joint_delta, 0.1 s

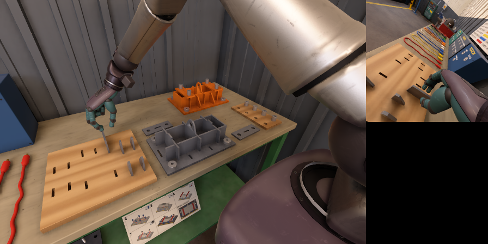R joints -16 57 -2 69 -132 -54 76, 604 266 95, -1 0 -100, 0 100 0, 18, tips 15 30 124, 24 63 125, 7 63 126, -10 40 66, -22 39 59. Torso joints 769. Base. Camera 60 273 434, 71 -42 -56, -50 -87 1

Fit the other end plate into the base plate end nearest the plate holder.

R485525494452497488524501t500500500i500500500m500500500r500500500l500500500 B500500500
